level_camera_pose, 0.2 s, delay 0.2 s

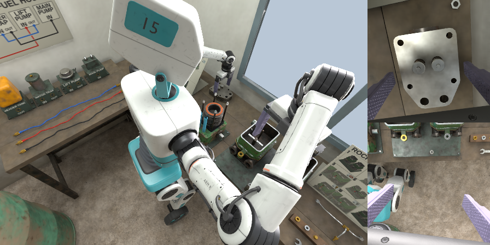R 270 500 263, 0 100 0, 49 0 -87, 128. L 282 960 1002, 0 100 0, 76 0 65, 128. Base. Camera 1036, 0 81 58, 100 -1 0
R567625316500600500549500413128 L571740501500600500576500565128 B500500500

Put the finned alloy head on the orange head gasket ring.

L571750501500600500576500565128
